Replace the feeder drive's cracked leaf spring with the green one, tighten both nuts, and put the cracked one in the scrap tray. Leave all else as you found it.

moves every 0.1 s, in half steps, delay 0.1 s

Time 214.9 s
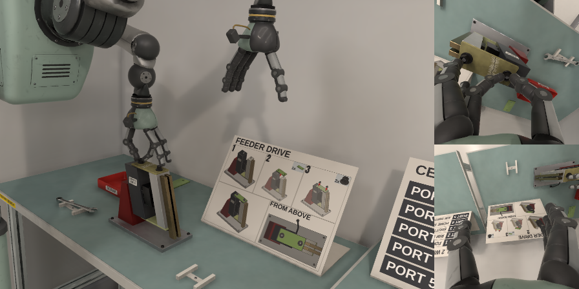C516 R523530476500600500429500571126t500425645i523574647m500574647r477574647e500443406 L448591528499600497410501543008t500514645i523419644m500489646r477422645e412503590

hold
hold
L497498500500500500500t500496498i500502501m500507497
Lt500499500i500501500m500501500
Lt500501500i500499500m500499500
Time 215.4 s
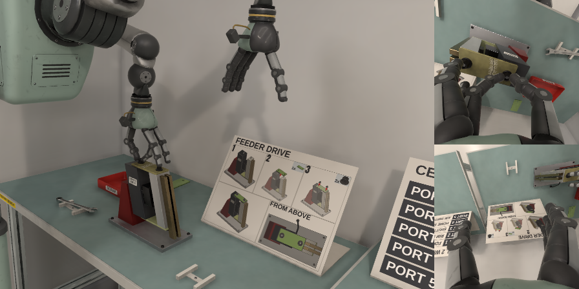C516 R523530476500600500429500571126t500425645i523574647m500574647r477574647e500443406 L448591528499600497411501545008t500514645i523420644m500489647r477422645e412502590

Li500499500
Lt500501500m500499500
Lt500501500i500501500
Lt500503500m500498500
hold
Lt500502500
Lt500500499
Lt500499500
hold
Li500501501
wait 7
L497500500500512500500
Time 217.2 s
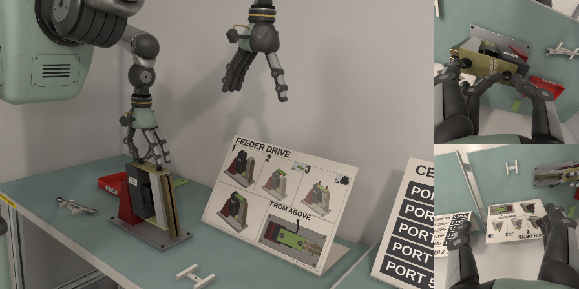C516 R523530476500600500429500571126t500425645i523574647m500574647r477574647e500443406 L448591528499600497411501545015t500517645i523419644m500485647r477422645e412502590

L497500500500536500500i500502500
L497500500500554500500
L499498502500562500500i500491495m500499500r500490495
L498498503500562500500i500487493r500486492
L499498502500560500500r500488493
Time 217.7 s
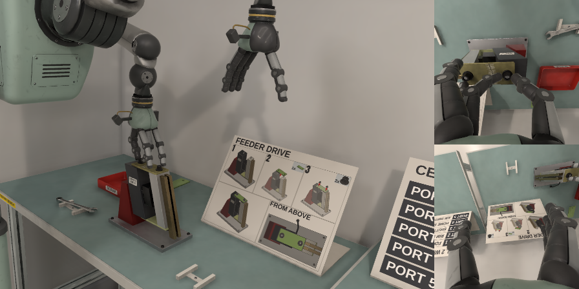C516 R523530476500600500429500571126t500425645i523574647m500574647r477574647e500443406 L448591528498600497437501578015t500517645i523417642m500485647r477417643e413501589

L497500500501560498500i500491495r500489493
L497500500501562498500i500493495r500491494
L497498500500562500500i500494496r500494496
L497498500500550500500i500495496r500496497
L497498500500524500500i500495496r500496497
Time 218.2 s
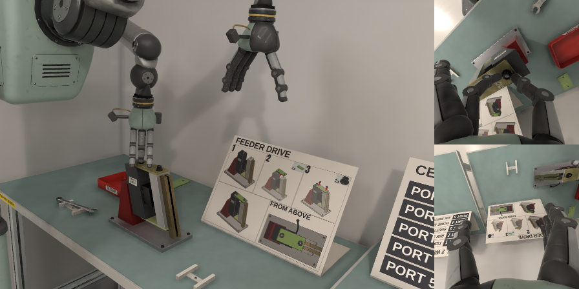C516 R523530476500600500429500571126t500425645i523574647m500574647r477574647e500443406 L448591528497600499489501599015t500517645i523404634m500484647r477403634e414498588

L497498500500506500500t500501500i500495496r500496497
hold
Lr500498498
hold
L496500499
Lr500499499
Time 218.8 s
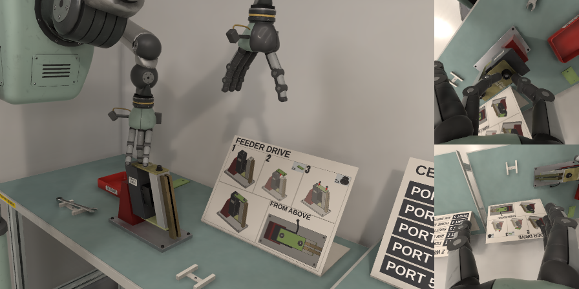C516 R523530476500600500429500571126t500425645i523574647m500574647r477574647e500443406 L448591528497600499495501600016t500518645i523398629m500484647r477398630e415498588

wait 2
Lt500496500m500504500
Lt500494500m500506500
hold
Lt500494500
Lt500497499m500505498
Lt500494497i500503503m500510495r500504503
Lt500492496i500506505m500515493r500506505
Li500506505r500506505
